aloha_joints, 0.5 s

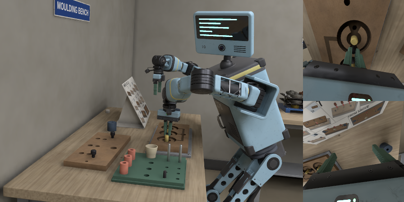R joints 139 76 -98 112 -79 101 -121, 421 -409 171, -1 1 -100, -37 -93 0, 110. L joints 134 29 -115 114 -83 69 -34, 435 110 41, 0 0 -100, 91 -42 0, 10. Torso joints 409. Base. Camera 742 1669 519, -13 -97 -19, -99 12 6
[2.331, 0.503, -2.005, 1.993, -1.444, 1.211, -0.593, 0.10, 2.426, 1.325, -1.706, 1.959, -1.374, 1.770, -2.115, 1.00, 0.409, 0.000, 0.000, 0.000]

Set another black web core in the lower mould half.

[2.312, 0.497, -2.020, 1.989, -1.466, 1.193, -0.587, 0.00, 2.425, 1.325, -1.707, 1.960, -1.375, 1.768, -2.115, 1.00, 0.409, 0.000, 0.000, 0.000]
